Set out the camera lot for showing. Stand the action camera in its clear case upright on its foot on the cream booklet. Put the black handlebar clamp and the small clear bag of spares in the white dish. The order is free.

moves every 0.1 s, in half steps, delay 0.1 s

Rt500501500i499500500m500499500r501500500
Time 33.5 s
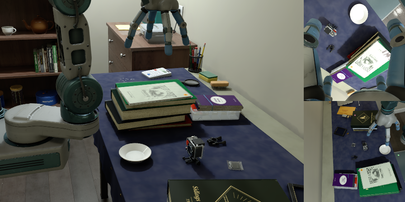C525 R507564496500600500470500595161t500407658i593500658m500593658r407500658e448528466

R502504498500502500500t500503501i496500502m500496502r504500502
R507514495500504500500t500507502i490500503m500490503r510500503
R518528491500510500500t500503501i495500502m500495502r505500502
R529544487500518500500t500510503i483500504m500483504r517500504
R540562486500524500500t500501499i501500498m500501498r499500498
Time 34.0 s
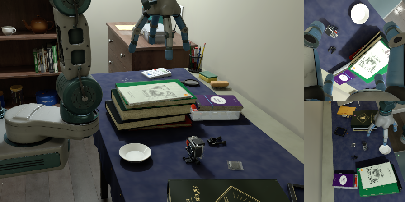C525 R509568494500600500475500597155t500412659i586500660m500586660r414500660e448528466

R548578483500528500500t500501498i502500497m500502497r498500497
R553586478500530498500t500502498i503500497m500503497r497500497
R556586475500532498500t500504501i493500501m500493501r507500501
R554584474500532498500t500503499i497500499m500497499r503500499
R554584474500532498500t500505500i496500500m500496500r504500500
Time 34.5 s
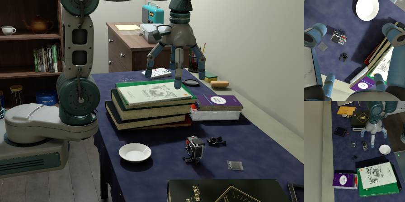C525 R523589489499600500502500600145t500418659i581500659m500581659r419500659e454528467

R554584474500532498500t500505500i493500501m500493501r507500501
R554584476500532498500t500503500i498500499m500498499r502500499
R552586476500532498500t500510500i492500499m500492499r508500499
R547590477500530498500t500509499i494500498m500494498r506500498
R536586483498528498500t500509499i491500499m500491499r509500499
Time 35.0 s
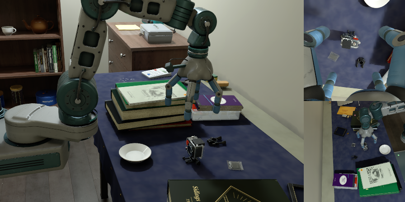C525 R537612483499600500531500595129t500427658i574500658m500574658r426500658e467530468

R520576490498524498500t500509499i490500499m500490499r510500499
R509556496500518498500t500504500i494500500m500494500r506500500
R504536499500512498500t500513500i481500500m500481500r519500500
R502520500500506498500t500504500i494500500m500494500r506500500
Rt500513499i482500499m500482499r518500499
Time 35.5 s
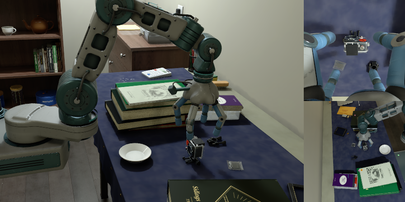C525 R541628480500600500547500588099t500440658i559500658m500559658r441500658e476534469

Rt500496500i506500500m500506500r495500500
R500498500500500500500
Ri510500500m500510500r490500500
hold
Rt500500499i501500500m500501500r499500500
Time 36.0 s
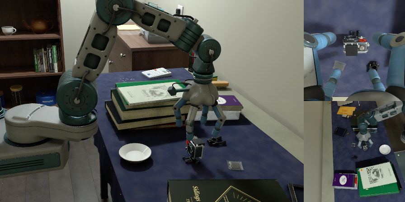C525 R541629481500600500547500588104t500439658i561500658m500561658r440500658e476534469

R500504500t500501500
R500512500i499500500m500499500r501500500
R498526502500502500500t500503500i495500500m500495500r505500500
R495542503t500510500i486500499m500486499r514500499
R497554504t500501500i499500500m500499500r501500500
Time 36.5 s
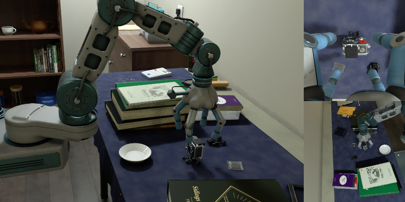C525 R541632481500600500548500588100t500441657i559500658m500559658r441500658e477534470

R500554502t500509500i488500499m500488499r512500499
R500544502t500499500i502500500m500502500r497500500
R500530500t500501500i499500500m500499500r501500500
R500518500t500505500i495500500m500495500r505500500
R500508500t500505500i495500500m500495500r505500500
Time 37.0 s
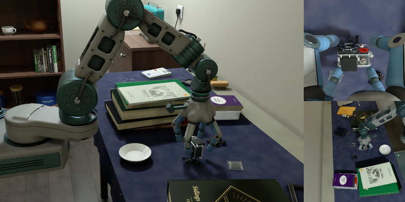C525 R541644481500600500548500588088t500446657i553500657m500553657r447500657e483537471

Rt500505500i495500500m500495500r505500500
R500500500t500505500i495500500m500495500r505500500
Rt500505500i495500500m500495500r505500500
Rt500505500i495500500m500495500r505500500
Rt500505500i495500500m500495500r499500500
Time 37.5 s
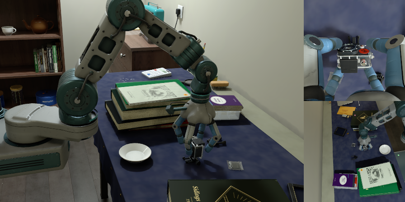C525 R541645481500600500548500588071t500455658i545500657m500545657r455500657e483537471

Rt500505500i495500500m500495500r499500500
Rt500501500i495500500m500499500
Rt500499500i495500500m500501500
Ri495500500
Ri495500500
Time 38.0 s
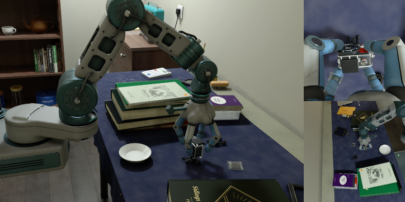C525 R541645481500600500548500588066t500457658i538500657m500543658r454500658e483537471

Rt500506498i493500498m500491498r508500498
Rt500515496i482500493m500479494r521500494
Rt500521493i472500487m500468488r531500489
Ri471500487m500469488r531500489
hold
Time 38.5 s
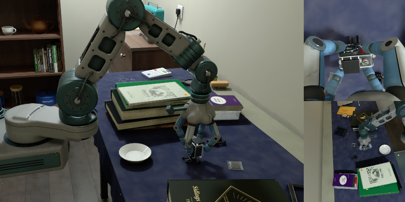C525 R541645481500600500548500588057t500463656i534500656m500539657r458500657e483537471

Rm500470487
R500494500
R500484500
R500466500
R498446502
R500424502
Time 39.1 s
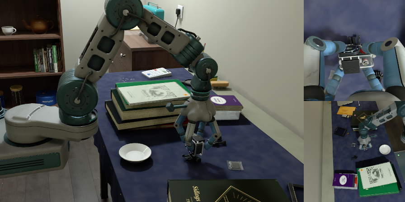C525 R541641481500600500548500588057t500463656i534500656m500539657r458500657e481536471

R500408502
R496400509
R492400521
R487412532
R483430535
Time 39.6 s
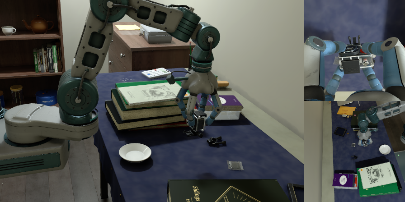C525 R540618483500600500548500588057t500463656i534500656m500539657r458500657e471532470

R484452529i473501488m501470487r529501489
R489470522i473501488m501470487r529501489
R496486511i473501488m501470487r529501489
Ri473501488m501470487r529502489
Ri473502488m501470487r529502489
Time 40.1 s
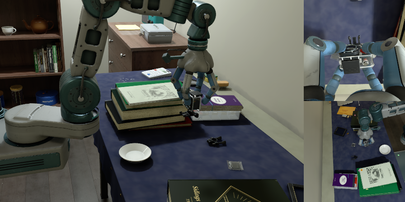C525 R536606490500600500548500588057t500463656i534500656m500539657r458500657e467530473

Ri473502488m501470487r529502489
Ri473502488m501470487r529502489
R496498507t500515495i473502488m501470487r529502489
R493500517i473502488m501470487r529502489
R485500534i473502488m501470487r529502489
R478500551i473502488m501470487r529502489
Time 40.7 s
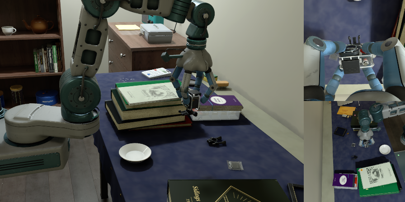C525 R535606493500600500548500588057t500463656i534500656m500539657r458500657e467530473

R468500569i473502488m501470487r529502489
R460500586i473502488m501470487r529502489
R457500593i473502488m501470487r529502489
R456500595i473503488m501470487r529503489
R456500595i473503488m501470487r529503489
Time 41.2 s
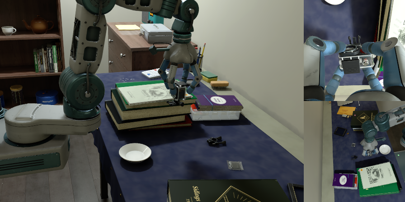C525 R525606513500600500548500588057t500463656i534500656m500539657r459500657e462529480

R456500595i473503488m501470487r529503489e497500534
R458500598i473503488m501470487r529503489e499502536
R458498598i473503488m501469487r529503489e500504543
R458500596i473503488m501469487r529503489
R457504589i473503488m502469487r529503489
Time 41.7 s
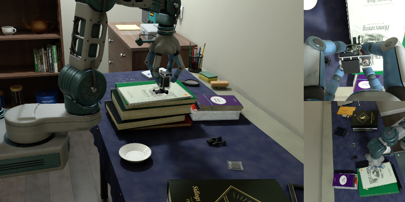C525 R514606539500600500548500588057t500464656i534500656m500539657r459500657e461530490

R465518571i473503488m502469487r529503489
R477532544i473503488m502469487r529503489
R490536520i473503488m502469487r529503489
R497526505t500514495i473503488m502469487r529503489
R498514500i473503488m502469487r529503489
